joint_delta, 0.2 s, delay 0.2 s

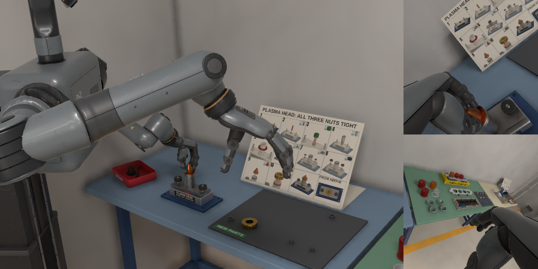R joints 49 92 -32 109 -99 71 -145, 542 -269 440, 0 0 -100, 100 0 0, 96, tips 17 -13 122, 29 106 123, 6 107 125, -18 107 121. L joints -47 60 -10 133 -7 -68 102, 303 429 119, 2 2 -100, -57 -82 -2, 16, tips 17 -29 124, 25 -62 125, 6 -60 125, -14 -43 56. Torso joints 817. Camera 549 -1168 853, -11 93 -35, 99 9 -7

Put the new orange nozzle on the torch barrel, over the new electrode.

L493500511500514513496501t500501500i500499500m500499500r500500500
